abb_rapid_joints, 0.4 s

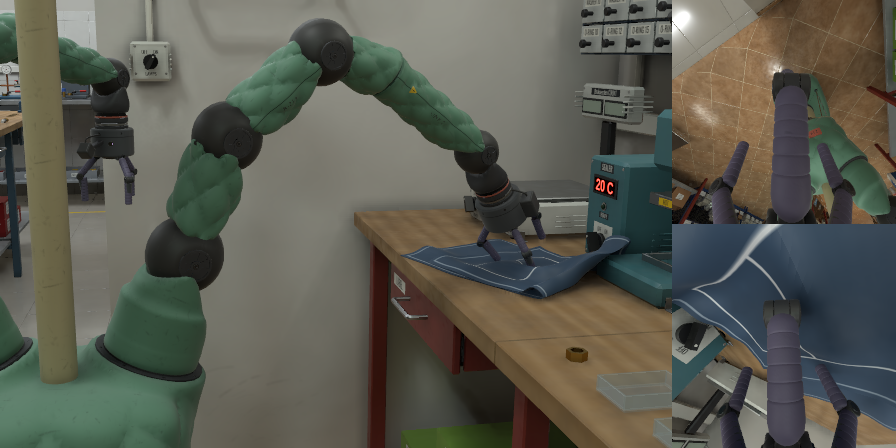R joints 73 1 18 87 -2 23 82, 209 -803 897, 21 -49 -84, -34 77 -54, 101. L joints -33 27 11 82 -18 73 40, 493 -49 974, 0 0 -100, 0 -100 0, 102. Torso joints 62. Camera -1183 -184 1269, 96 -18 -21, -18 -98 1
T_ROB_R: MoveAbsJ [73.4,0.8,18.1,86.7,-1.9,22.8,81.7], vmax, fine, tool0;
T_ROB_R: g_MoveTo 100.7;
T_ROB_L: MoveAbsJ [-33.0,27.1,10.7,81.7,-17.6,72.6,40.1], vmax, fine, tool0;
T_ROB_L: g_MoveTo 102.0;
Set_torso [61.6];

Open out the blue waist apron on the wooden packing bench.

T_ROB_R: MoveAbsJ [72.6,-1.3,19.1,89.3,-5.5,21.9,87.2], vmax, fine, tool0;
T_ROB_R: g_MoveTo 100.6;
